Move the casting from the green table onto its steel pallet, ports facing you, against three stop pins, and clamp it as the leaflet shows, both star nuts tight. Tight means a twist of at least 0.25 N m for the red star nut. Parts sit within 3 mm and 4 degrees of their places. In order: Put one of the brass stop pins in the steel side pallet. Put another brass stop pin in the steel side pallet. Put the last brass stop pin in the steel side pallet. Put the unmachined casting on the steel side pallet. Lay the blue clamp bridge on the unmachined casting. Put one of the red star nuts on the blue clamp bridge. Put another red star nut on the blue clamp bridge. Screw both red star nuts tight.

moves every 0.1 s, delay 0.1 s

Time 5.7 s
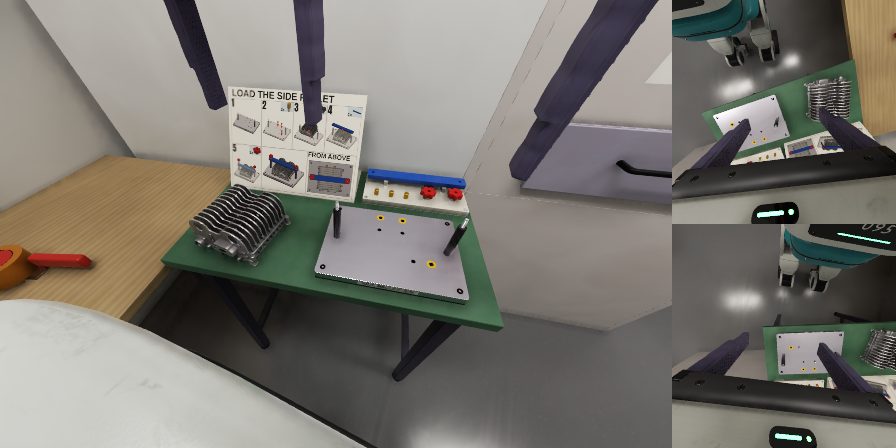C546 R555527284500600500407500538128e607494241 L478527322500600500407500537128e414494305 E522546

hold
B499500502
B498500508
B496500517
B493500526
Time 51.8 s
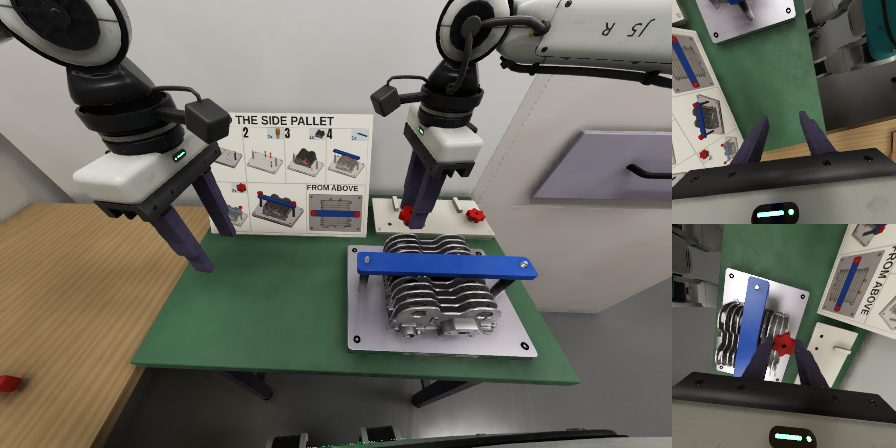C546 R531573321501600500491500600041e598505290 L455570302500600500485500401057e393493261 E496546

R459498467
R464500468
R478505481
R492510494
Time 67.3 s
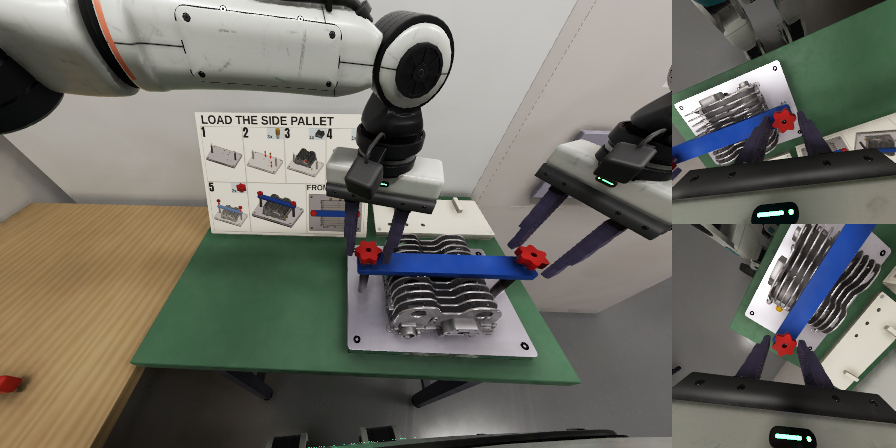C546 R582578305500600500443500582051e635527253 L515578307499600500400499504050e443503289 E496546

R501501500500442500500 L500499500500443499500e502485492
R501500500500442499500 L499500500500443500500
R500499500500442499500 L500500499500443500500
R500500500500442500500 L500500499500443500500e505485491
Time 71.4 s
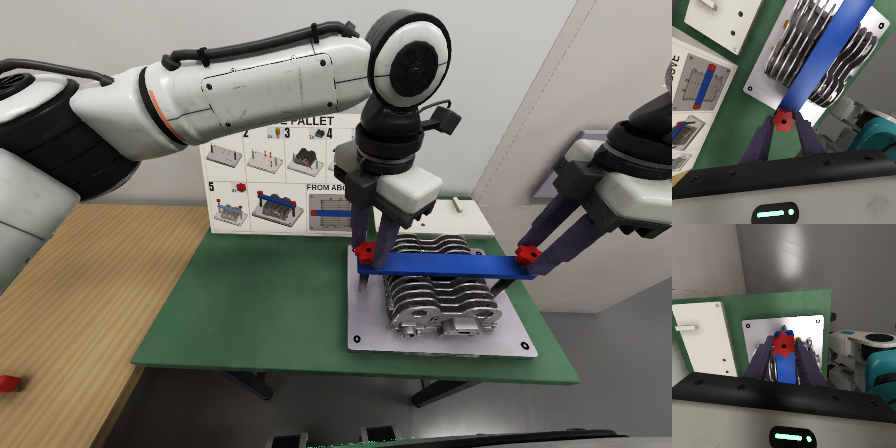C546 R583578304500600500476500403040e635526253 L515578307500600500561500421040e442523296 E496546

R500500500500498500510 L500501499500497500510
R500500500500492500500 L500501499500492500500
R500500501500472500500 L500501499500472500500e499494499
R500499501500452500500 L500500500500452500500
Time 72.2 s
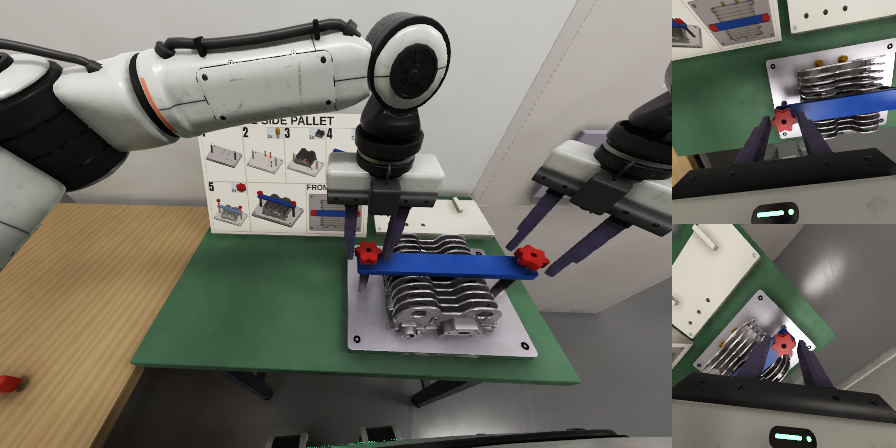C546 R583578305500600500574500433050e635526253 L515578307500600500598500518050e441519295 E496546

R500500500500442500500 L500500500500442500500
R501501500500442500500 L500500500500442500500e501492498
R501500500500442500500 L500500500500442500500
R500499499500442500500 L500500500500443500500e500489497
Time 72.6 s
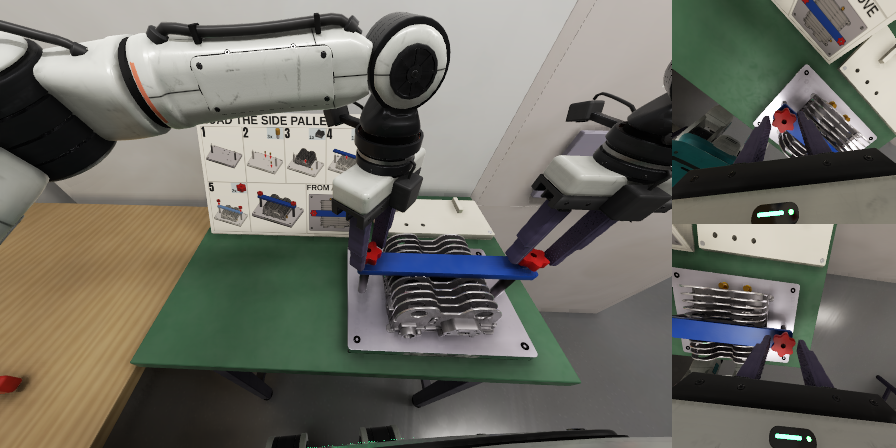C546 R583578305500600500599500517050e635527253 L515578307500600500547500588050e441516294 E496546

R500500500500442500500 L500500500500443500500
R500500501500442500500 L500500500500442500500
R500501500500442500500 L500500500500442500500e501489496
R500500500500442500500e500499499 L500500500500442500500
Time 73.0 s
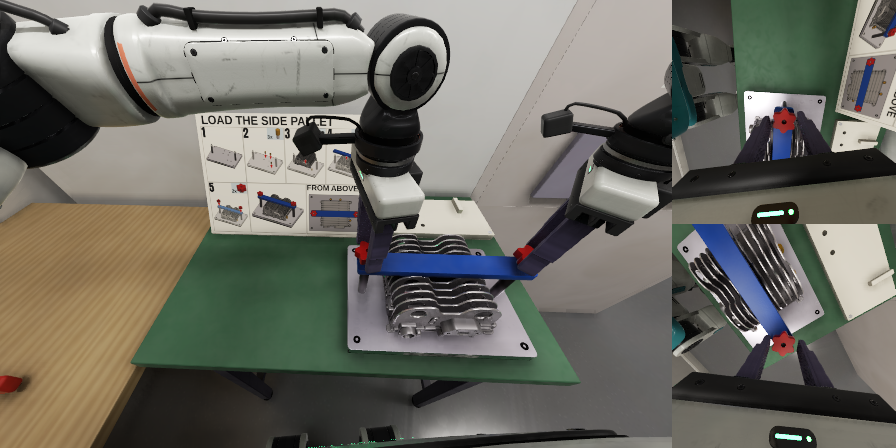C546 R583579305500600500549500587050e635528253 L515579307500600501461499592050e441511293 E496546

R500500500499442500500 L500499500500442500500
R499500500500442500500 L500500500500442500500e501488495
R500500500500443500500 L500500500500442500500
R501500500500443500500 L500500499500442500500e502487494
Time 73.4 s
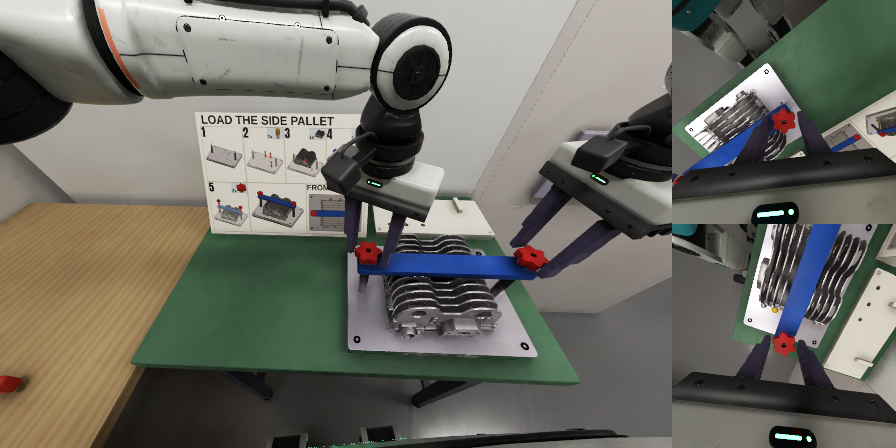C546 R582578305500600500463500593050e635528253 L515578307499600501404499527050e442506291 E496546

R500500500500442500500 L500500500500443499500
R500500500500442500500e500498500 L500500500500443499500e502485492
R500501500500442499500 L499499500500442500500
R500500500500442499500 L500499500500442500500
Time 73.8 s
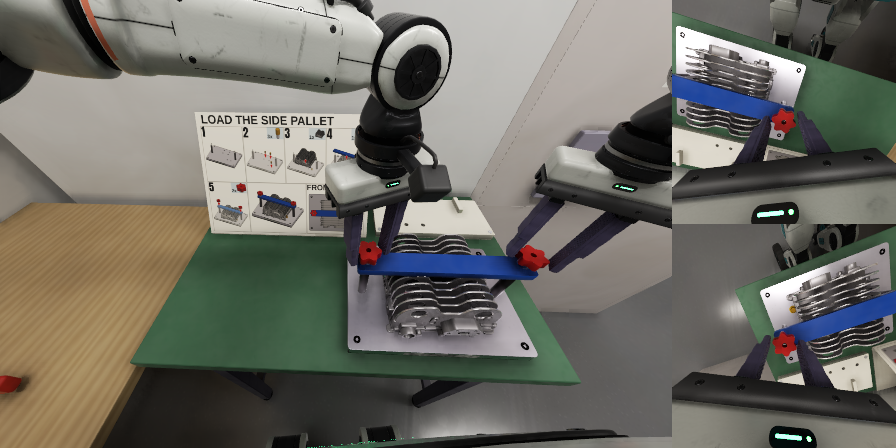C546 R582578305500600501404500529050e635528253 L514578307499600500418500442050e443499287 E496546

R500500499499442500500 L501500500500442499500e505485491
R500500500499446500500 L500500500500446500500
R500500500500467500500 L500500500500467500500
R500500500501489500500
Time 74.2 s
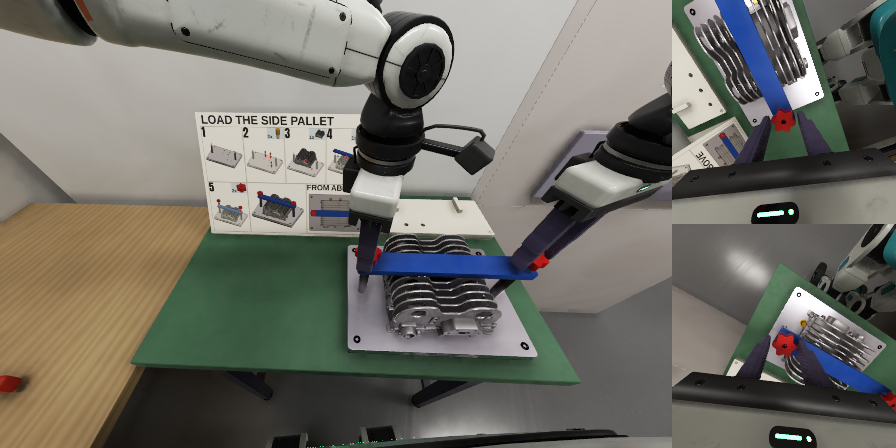C546 R582579304500600500409500457050e635528254 L515578307499600500478500402050e445494284 E496546

L499500500500499500500
hold
R500500500500501500460 L500500500500501500460
R500500500499502500460 L500500500500502500460
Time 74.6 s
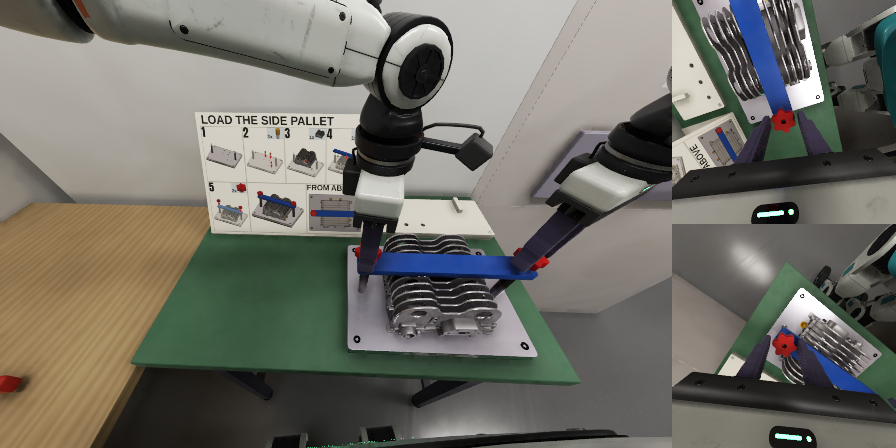C546 R582579304500600501410501457050e635528253 L515578307500600500479500402050e445494284 E496546

R500500500499508500460 L500500500500508500460
R501501501500528499460 L500500500500528500500e497506504
R501501501500548500500 L500500499500548500490
R501501501500557500500e500497499 L500500499499556500490e495515509
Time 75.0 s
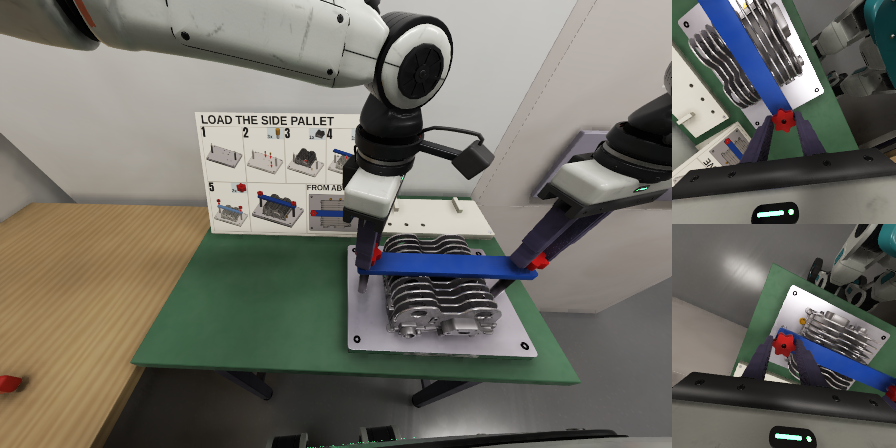C546 R582578304500600500400500495041e635528254 L515578307500600500441500419040e444497286 E496546

R501500501500559499500 L500500499499558500490
R501501501500559499500 L500500499500558500500
R501501501500559499500 L500500499500558500500e497513507
R501501501500559499500 L500500499499558501500
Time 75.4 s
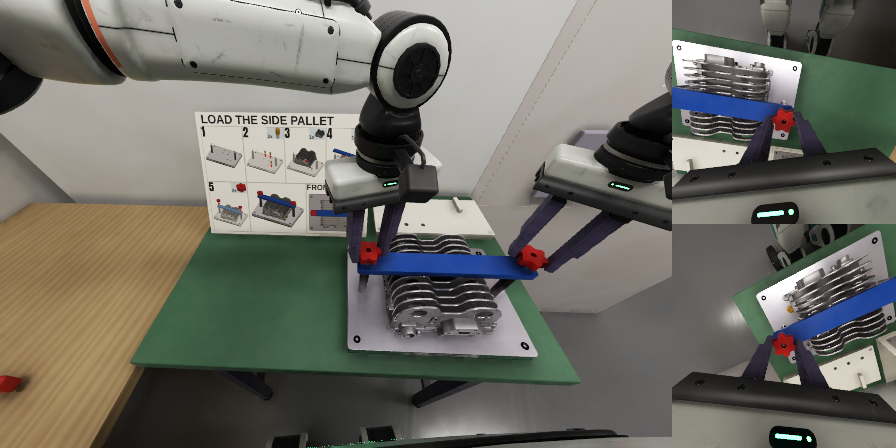C546 R582578305500600500434500575041e635528253 L515578307500600501400500495040e442503290 E496546

R501500501500559499500 L500500499499558501500
R502500500500559499500 L500500499500558500500e498511505
R502500500500559500500 L500500499500558500500
R501500500500559500500e500495498 L500500499500558501500
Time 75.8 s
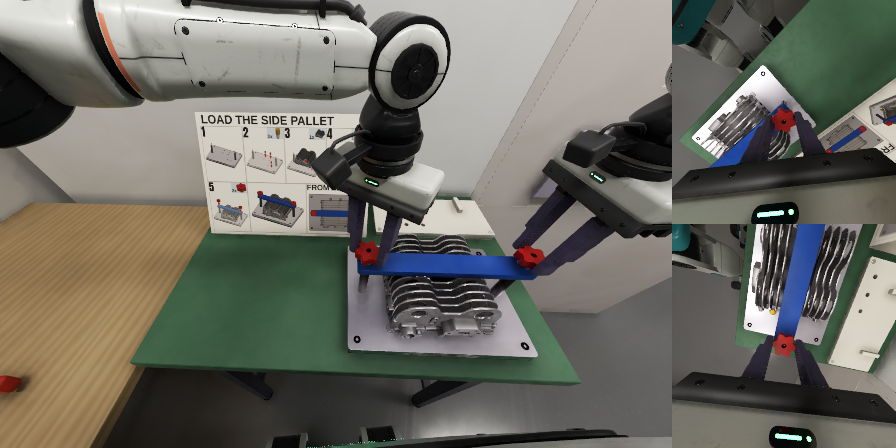C546 R582579305500600500518500598041e635528253 L515578307500600501433500575040e441509292 E496546

R501500500500559499500 L500500499500558501500
R501500500500558500500 L500500499500558501500e500510503
R501500500500558500500 L500501499500558501500
R501500500500558500500 L500500500500558501500
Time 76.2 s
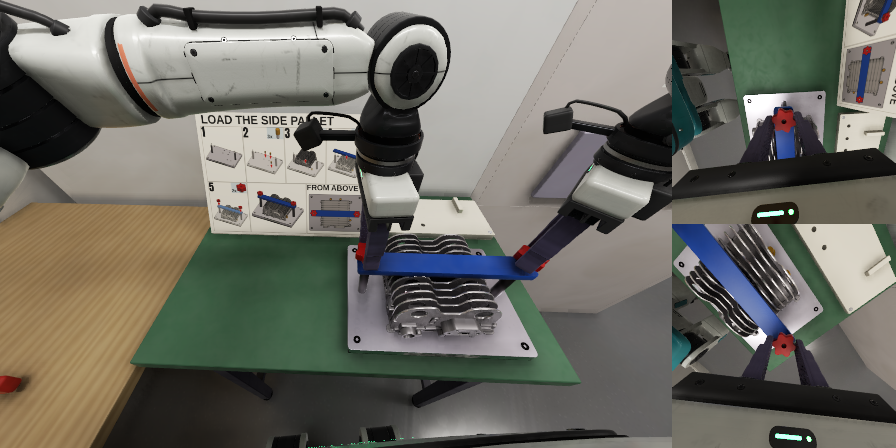C546 R582578305500600500588500548041e635527253 L515578307500600500516500599040e441514294 E496546

R501500499500558500500 L500500500500558500500e501509503
R501500499500558500500 L500501500500558500500
R501500499500558500500 L500501499500558500500e500507502
R501500499500558500500 L500501500500558500500
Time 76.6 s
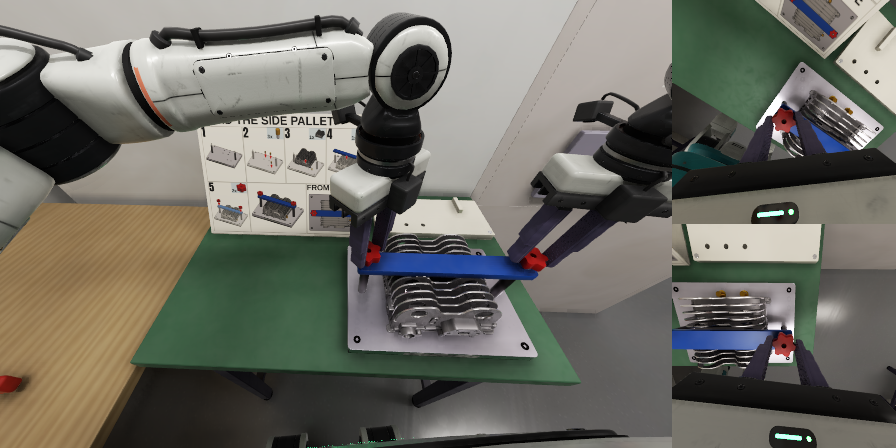C546 R583579305500600501592500461041e635527253 L515579307500600500587500549040e441518295 E496546

R501500499500558500500e500498499 L500501500500558500500
R501501499500558500500 L500501500500558500500
R501501499500558500500 L500501500500558500500e500505501
R501501499500558500500 L500501500500558500500
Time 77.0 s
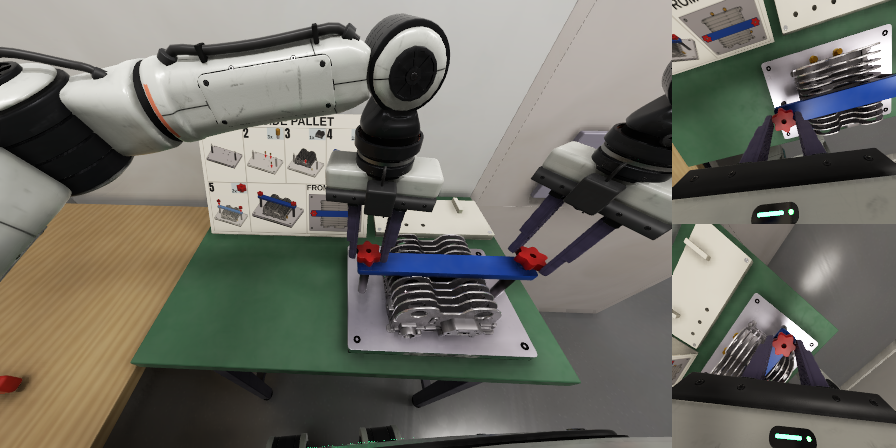C546 R583579304500600500527500404041e635526253 L515579307500600500593500462040e441522296 E496546

R501501500500554500500e500498499 L500501500500554500500
R501500500500533500500 L500501500500534500500
R501500500500511500500
hold
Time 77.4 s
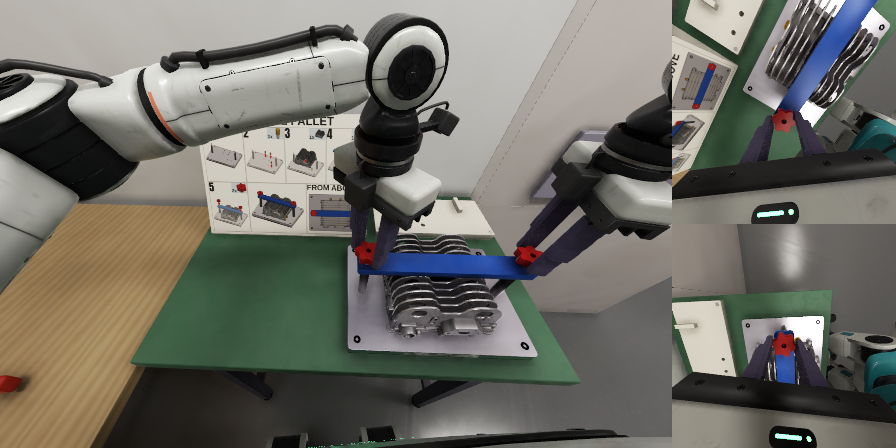C546 R582579304500600500476500403041e635526253 L515579307500600500561500421040e441523296 E496546

hold
R501500500500498500514 L501500500500498501514
R501500500500492500509 L501500500500492501510
R501500500500472500500 L501500500500472500500
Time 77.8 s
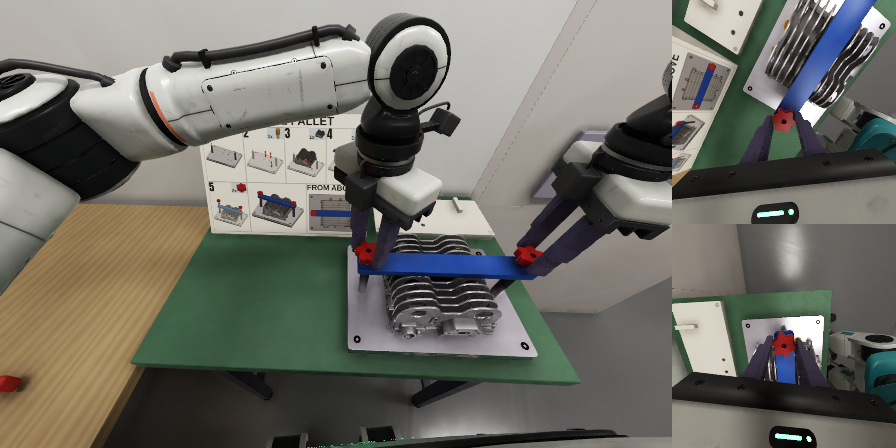C546 R583579304500600500481500402051e635526253 L515579307500600500565500424040e442523296 E496546

R500500500500452500500 L500500500500452500500e499494499
R500500500500443500500 L500500500500443500500
R500500500500442500500 L500499500501442500500
R500500500500442500500e500499499 L500500500501442500500e499491498
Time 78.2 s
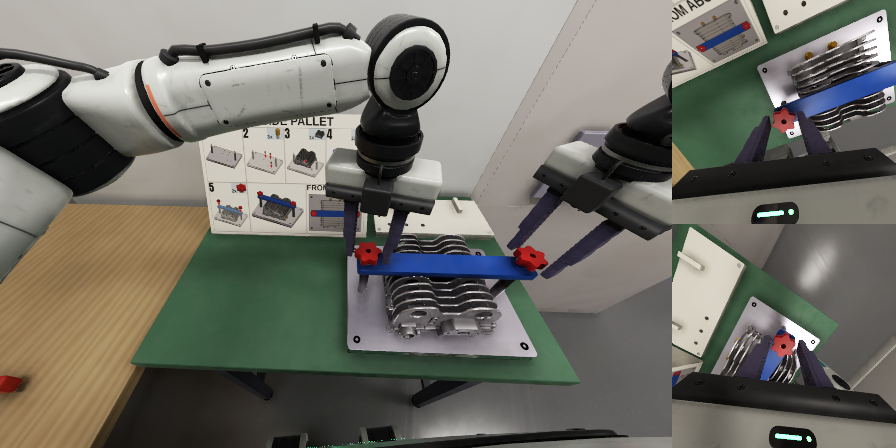C546 R583579304500600500558500418050e635527253 L515579307500600500600500495050e441521296 E496546

R500500500500442500500 L500501500500442500500
R499499500500442500500 L500500500500442500500e500492498
R500500500500442500500 L500500500500442500500
R500500501500442500500 L500500500500442500500e499490497
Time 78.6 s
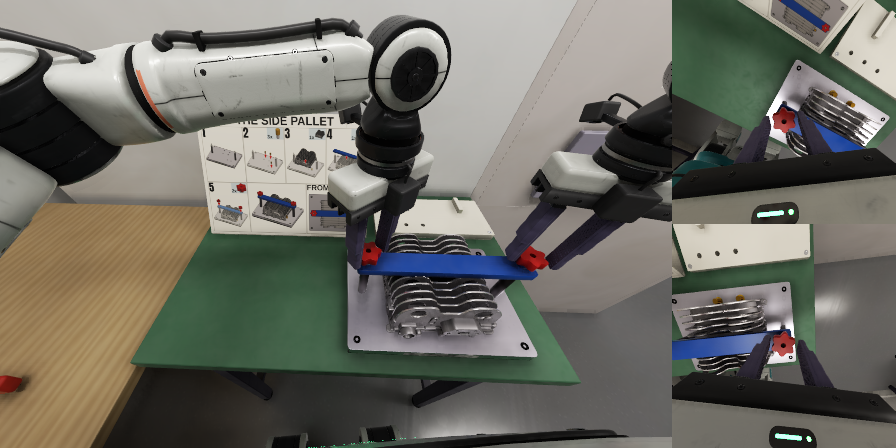C546 R583579305500600500600500494050e635527253 L515579307500600500566500575050e441517295 E496546

R500500501500442500500 L500500500500442500500
R500500500500442500500 L500499500500442500500
R500500500500442500500e500499499 L501500499500442499500e500489497
R500500500499442500500 L500500500500442500500
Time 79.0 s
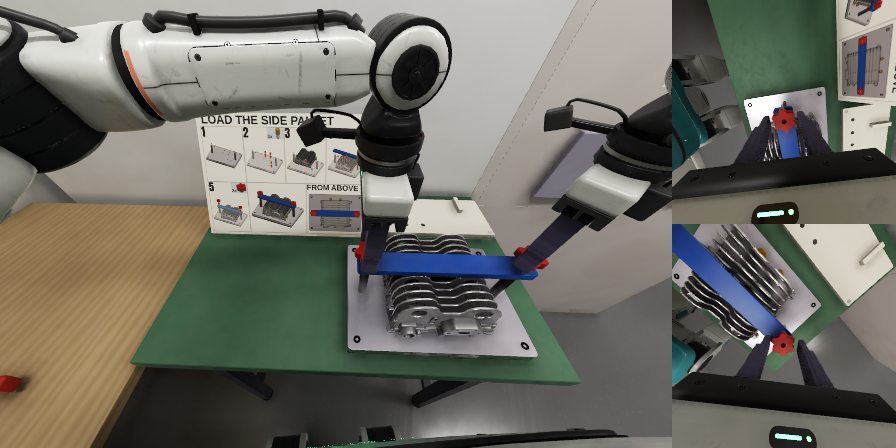C546 R583579305500600500567500574050e635527253 L515579307500600501483499598050e441513293 E496546

R500500500499442500500 L499500500500442500500
R500501500500442500500 L500501500500443500500e501488495
R500500500500442500500 L500500499500443500500
R500500500500442500500e500498499 L500499499500442500500
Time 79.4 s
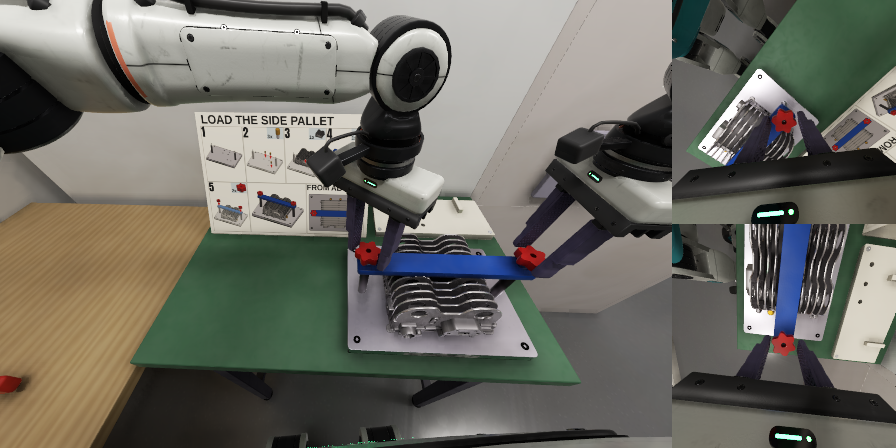C546 R582579305501600500484500599050e635528254 L515579307499600501413499549050e441507291 E496546

R500500500500442500500 L500500500500442500500
R500500500500443500500 L500500500500442499500e502486494
R500500499499443500500 L500500500500442499500
R500500500500442500500 L500500501500442500500e504485492
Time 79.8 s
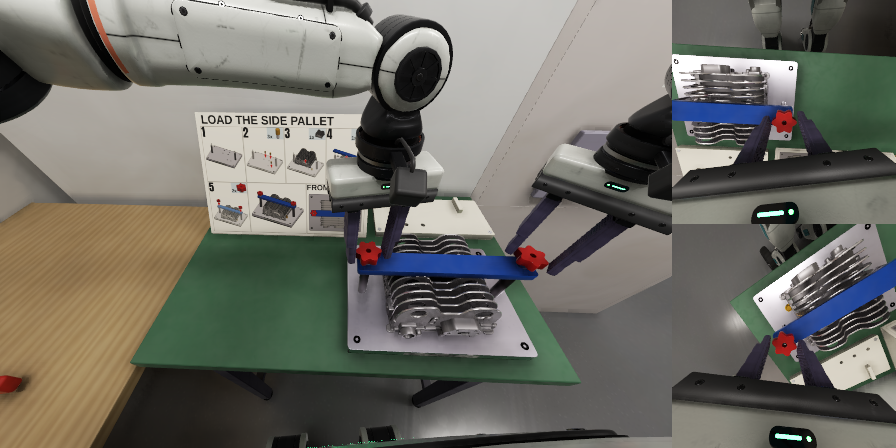C546 R582579305500600500413500550050e635528253 L515579307500600500408500462050e442502289 E496546

R500500500500442500500 L500500501500442500500
R500500500500442499500 L500499500500442500500
R500500500500446499500 L500500500500447500500e505485491
R500500500500467500500 L500500501500467499500
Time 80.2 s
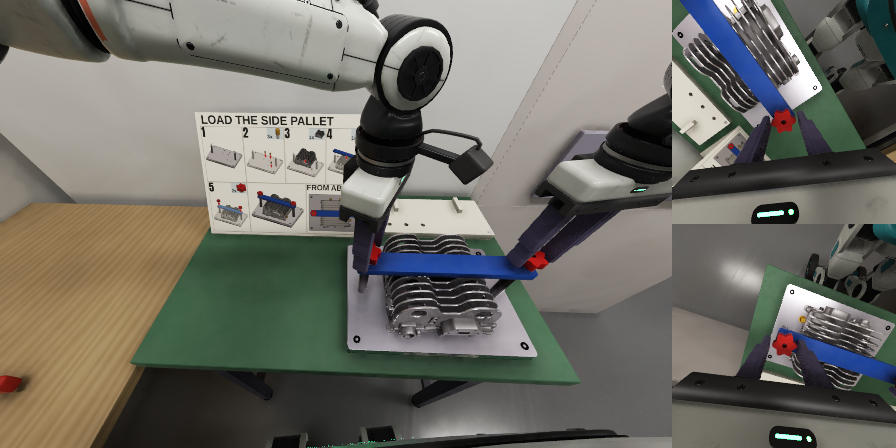C546 R582579304501600500406501465050e635528254 L515579307499600500469499405050e445495285 E496546

R500500500500489500500
L499500500500499500500
L500500500
R500500499500501500460 L500500500500501500460
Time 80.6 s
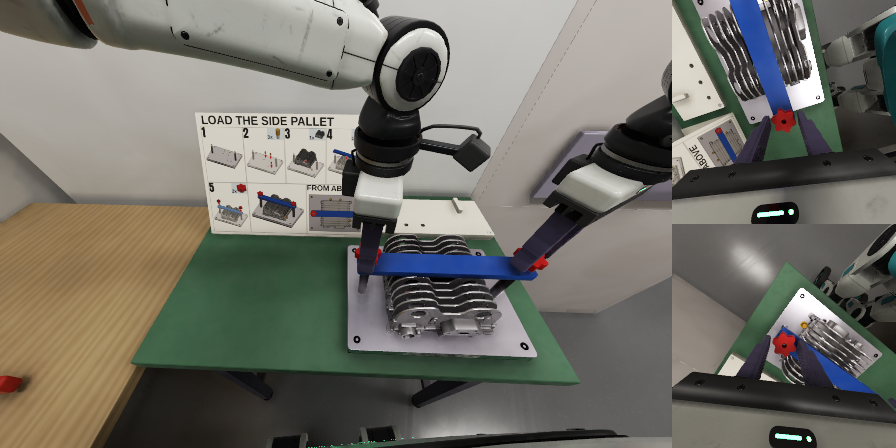C546 R582579305501600500410501456050e635528254 L515579307500600500479500402050e445495285 E496546

R500500499500502500460 L500500500500503500460
R500500500500508500460 L500500500500508500460
R500500500500528500460 L500500499500527500500
R501500501500548500490 L500500499500548500500e496512507
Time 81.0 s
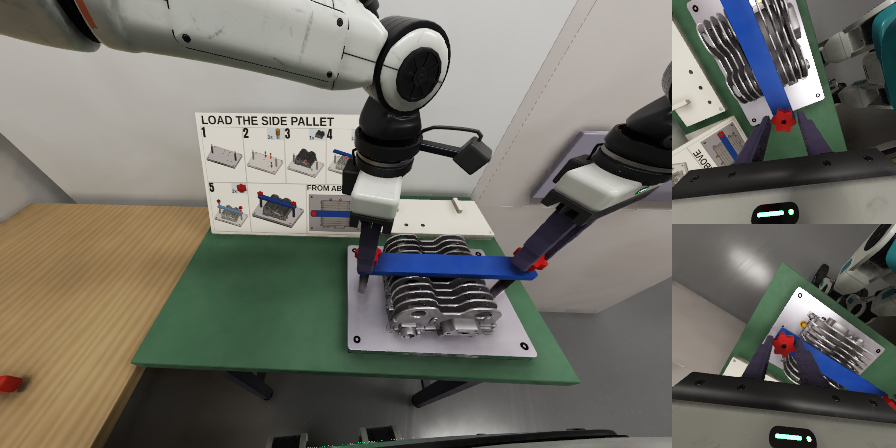C546 R582579304501600500403501476040e635529254 L515579307500600500460500409041e444497286 E496546

R501500500500556500490e500496498 L500501499500557500490
R502500500501558500490 L500501499500558500490
R502500500501559500500 L499501499500558500490
R502500501500559500500 L499500499500558500500e497514507
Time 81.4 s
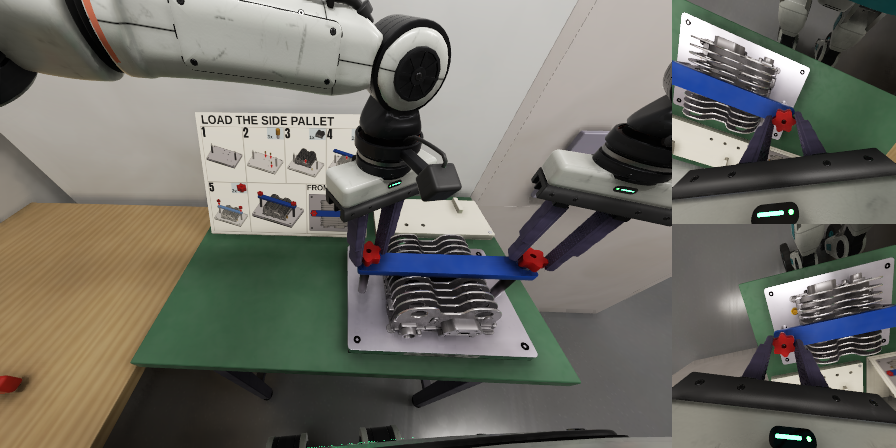C546 R582579304501600500419501559040e635528253 L515579307500600500404500473040e442503289 E496546

R502500501500559500500 L500501499500558501500
R502500501500559500500 L500501499500558501500e498512505
R502500501500558499500 L500500499500558501500
R502500500500558499500 L500500499500558501500
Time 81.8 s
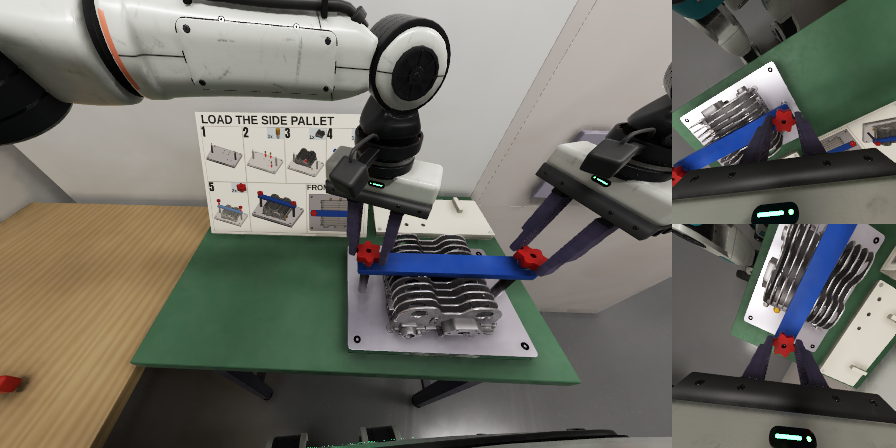C546 R582579305500600499495501600040e635528253 L515579307500600500419500558040e441509292 E496546

R502500500500559499500e500497498 L499500499500558501500e498510504
R502500500500559500500 L499500500500558501500
R502500500500558500500 L499500500500558501500
R502500499500558499500 L499500500500558501500e500509503
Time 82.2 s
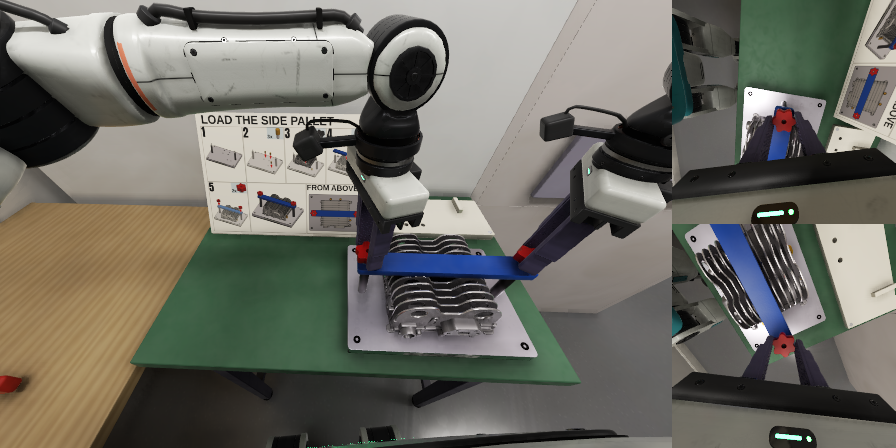C546 R582579305499600500575501566040e635527253 L515579307500600500494500600040e441514294 E496546

R502500499500559499500 L499500500500558500500
R502500499500559500500 L500500500500558500500e500507502
R502500499500558500500 L500500500500558500500
R502500499500558500500e500497498 L500500499501558500500
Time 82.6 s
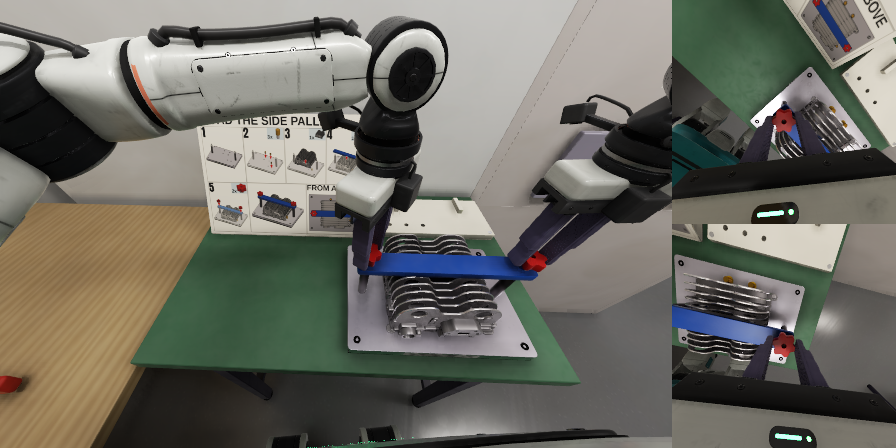C546 R583579305499600501599501483040e635527253 L515579307500600500574500567040e441518295 E496546

R502500499500558500500 L500500499501558500500
R501500499500558500500 L500500500500558500500e500505501
R501500499500559500500 L500500499500558500500
R501500499500559500500 L500500499500558500500
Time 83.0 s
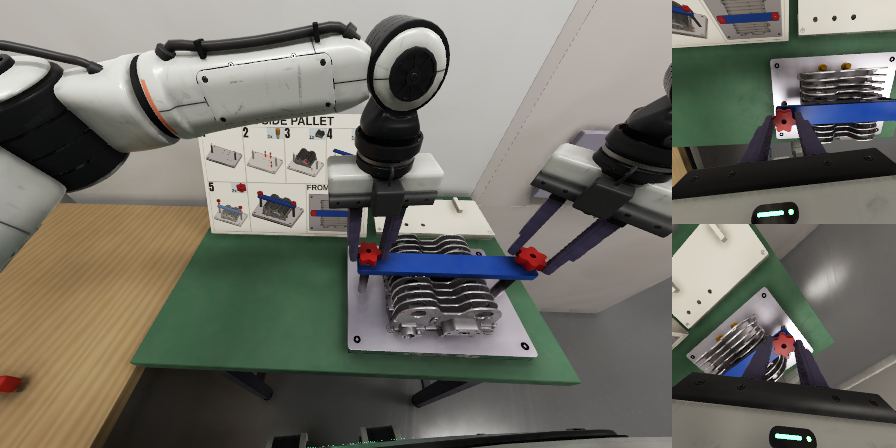C546 R583579305500600501548501412040e635526253 L515579307500600500599500484040e441521296 E496546

R501500499500558500500 L500500499500559500500
R501500500500554500500e500497498 L500500499500554500500e500503501
R501500500500534500500 L500500499500533500500
L500500499500511500500
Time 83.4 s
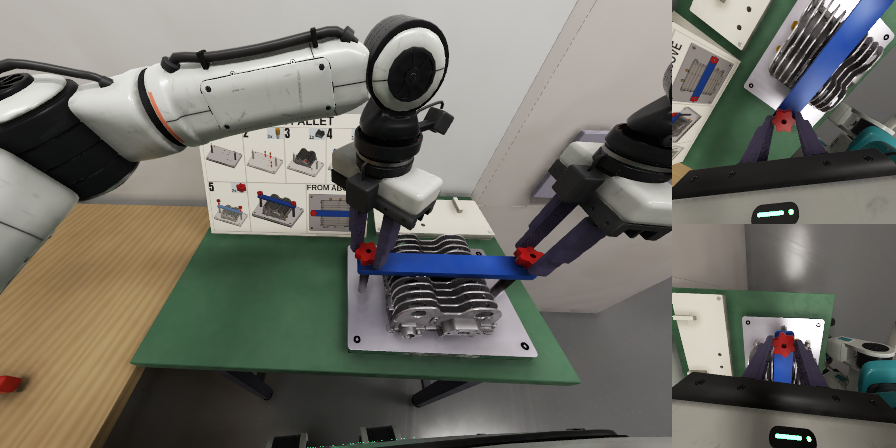C546 R583579304500600501477501403040e635526253 L515579307500600500563500422040e441523296 E496546

R501500500500502500500
hold
hold
R501500500500497500514 L500500500500498500514
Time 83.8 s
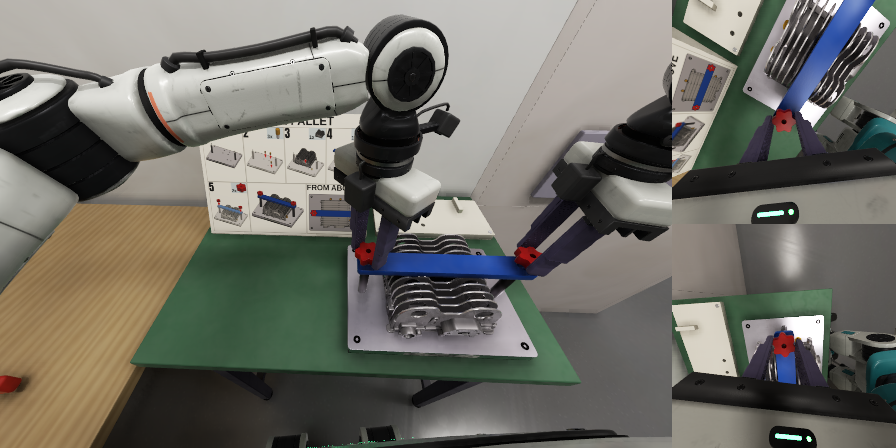C546 R583579304500600501475501403040e635526253 L515579307500600500561500421040e441523296 E496546

R501500500500492500510 L500500500500492500510
R501500500500472500500 L500500500500472500500
R500500500500452500500 L500500500500452500500
R500500500500443500500 L500500500500443500500e500494499
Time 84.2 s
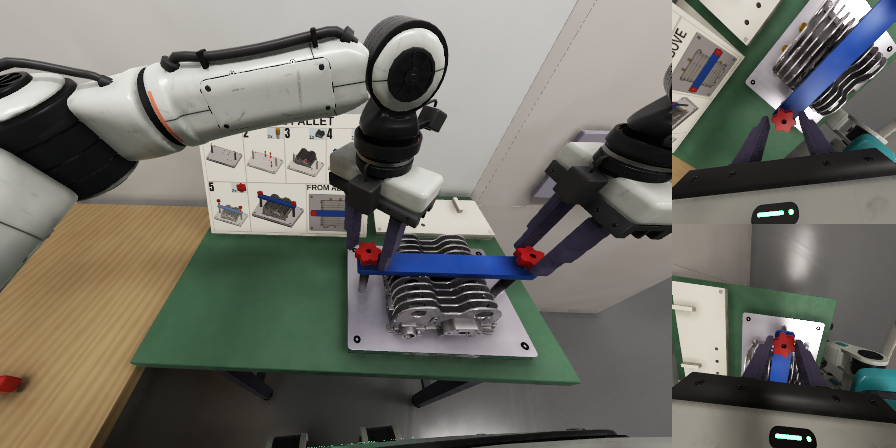C546 R583579304500600501516501401050e635526253 L515579307500600500588500452050e441523296 E496546

R500500500500442500500 L500500500500442500500
R500500500500442500500 L500500500500442500500e500491498
R501500500500442500500 L500500500500442500500
R501500500500442500500e500499499 L500499500500442500500
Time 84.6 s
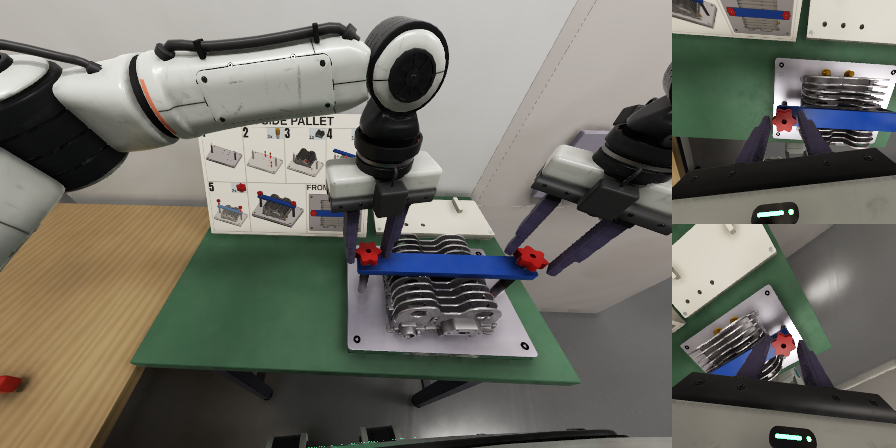C546 R583579305500600500587500451050e635527253 L515579307500600500592500539050e441519295 E496546

R500500500500442500500 L500500500500442500500
R499499501500442500500 L500500500500442500500e499489497
R500500500500442500500 L500500500500442500500
R500500500500442500500 L500500500500442500500
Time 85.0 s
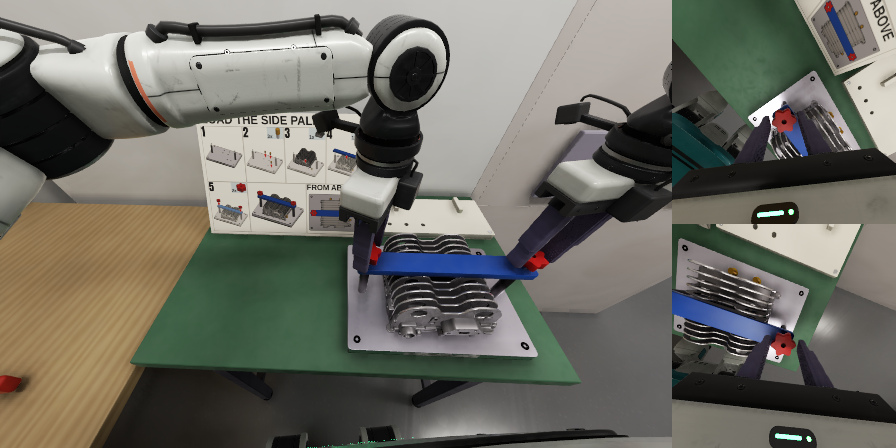C546 R583579305500600500593500538050e635527253 L515579307500600501527499596050e441515294 E496546

R500501499500442500500 L500500500500442500500e500490497
R500500500500442500500 L500500500500443500500
R500500500500442500500 L500500499500443500500
R500500500500442500500e500499499 L500500499500442500500e502489496
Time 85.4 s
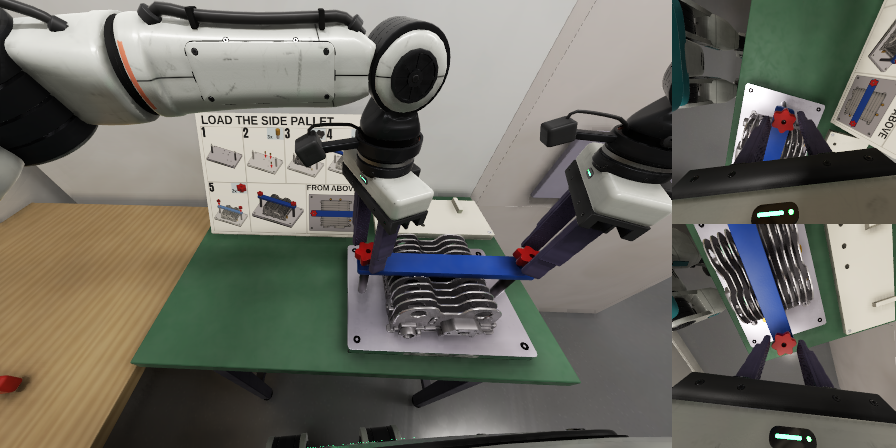C546 R583579305500600500528500596050e635528253 L515579307499600501442499582050e441512293 E496546

R500500500500442500500 L500500500500442500500
R500500500500442500500 L500500500500442499500e502487495
R500501500499442500500 L500500500500442499500
R500500500500442500500 L500500500500442500500e502487494
